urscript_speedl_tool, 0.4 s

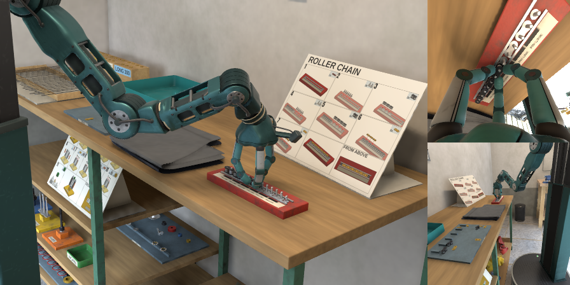R 110 512 1207, 0 100 0, -78 0 -62, 16, tips 0 -16 153, 15 9 152, -14 8 152. Base. Camera 551, 1 33 94, 100 -3 0

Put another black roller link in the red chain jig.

speedl(in_tool([0.000, 0.000, 0.000, 0.00, 0.00, 0.00]), a=5)
rq_move(219)
set_thumb([0.000, -0.014, 0.002])
set_index([0.010, 0.009, 0.003])
set_middle([-0.009, 0.008, 0.001])
set_base([0.000, 0.000, 0.000])
